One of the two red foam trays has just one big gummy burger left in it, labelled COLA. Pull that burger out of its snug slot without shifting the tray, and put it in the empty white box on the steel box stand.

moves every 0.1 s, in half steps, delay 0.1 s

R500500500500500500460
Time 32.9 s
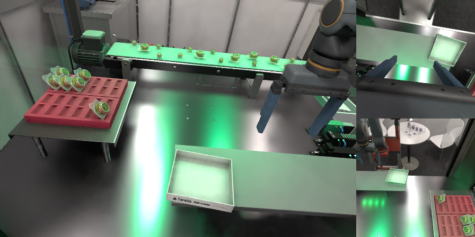C539 R578588351499600500400499501128e588506247

R494502502498502501460
R483504506497506503460
R465508515494512507500
R446512522491518510474
R428516529488524513500
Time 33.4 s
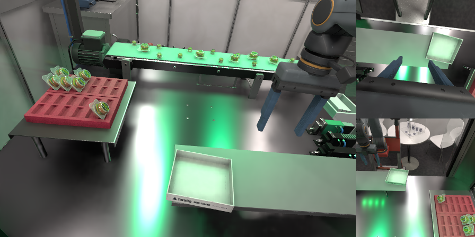C539 R573589353496600496400496508088e587506250

R417516535489528515500
R414518539487528516500
R412518538485528516500
R412518539485530516500
R412516539487530518500
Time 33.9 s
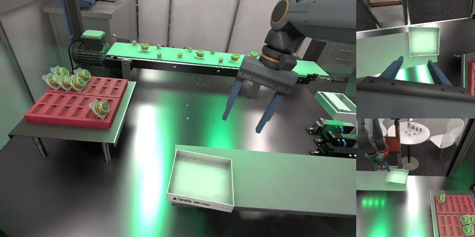C539 R548594364479597485408486538086e582510272

R411516542487530518500
R410514540486530518500
R411514542486530518500
R411514542487530518500
R411514542487530516500
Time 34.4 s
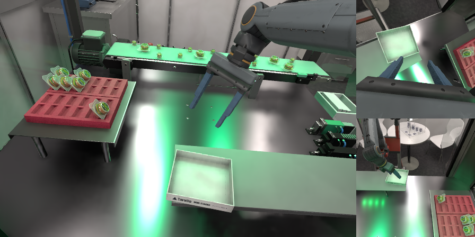C539 R526598374462591481423481561086e578516285

R411514542486530518500
R412514544486530518500
R412514544487530518500
R410516545487532518500
R414514543487532518500
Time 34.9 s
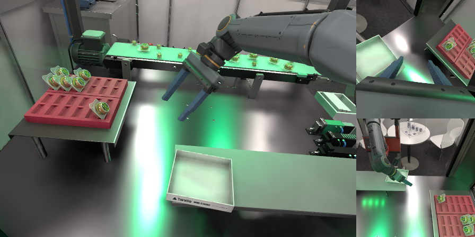C539 R499602386443580482449482584086e570525300

R413514541487530518500
R411516542486530518500
R414516543485530516500
R414518543487532516500
R414520539487532518500
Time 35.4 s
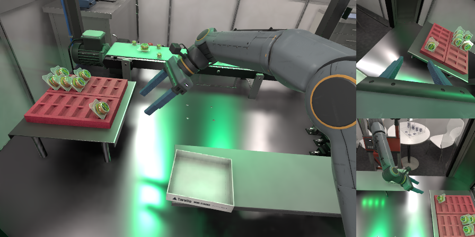C539 R476607398428569490477490597086e563534309

R415520536487530518500
R422522531489526515500
R438520523492522512500
R457518516495518508500
R471514509496512508500
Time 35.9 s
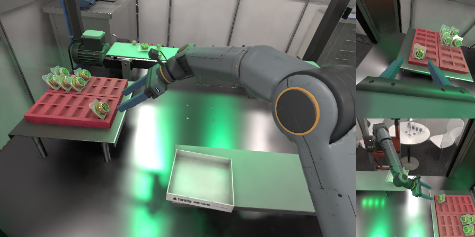C539 R457613405420560500499499600086e556541313

R484508504498506505500
hold
hold
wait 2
R493504503
R481510507
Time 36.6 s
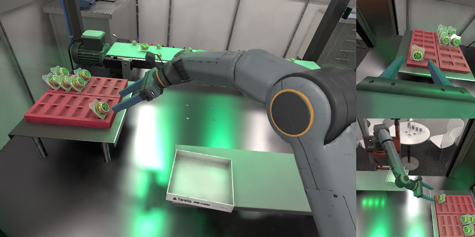C539 R455614405419558501502500600086e555541313

R467520508
R457528510
R452532508
R454532502502500499500
R462526501
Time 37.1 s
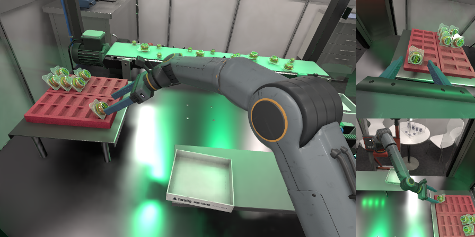C539 R445620408419558501502500600086e548550318

R470522501
R478514500
R487508500
hold
hold
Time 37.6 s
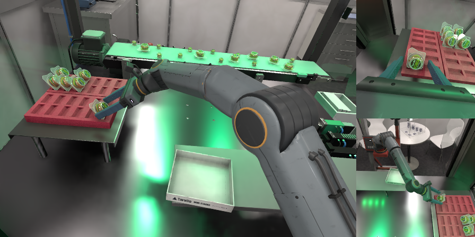C539 R438625408419559501502500600086e545553319

hold
R500500500500500500466
hold
hold
hold
hold
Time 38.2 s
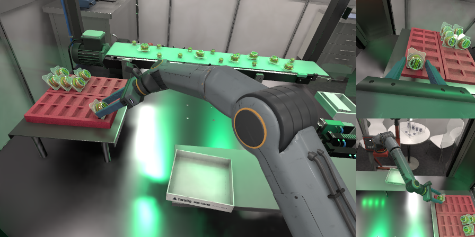C539 R438625408419559501502500600057e545553319

hold
R500498500
R497492499
R496482500
R494472500
R494464500
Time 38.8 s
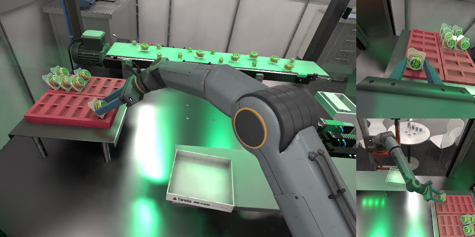C539 R438621408419559501502500600057e545553318

R493456498
R496458500
R498468501
R500484500
hold
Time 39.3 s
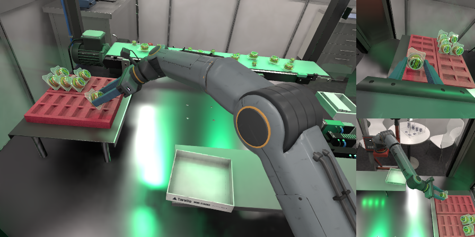C539 R436613408419559501502500600057e545551317

R500498500
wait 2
R509494495
R518486487499500498500
R539476473499500492500
R559476458501500485500
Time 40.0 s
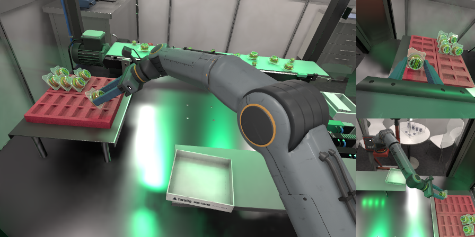C539 R439611406420560501502500600057e548546314

R577476450501500480500
R585482442499500475500
R591488440498500471500
R593494439497500469500
R596498438498500467500
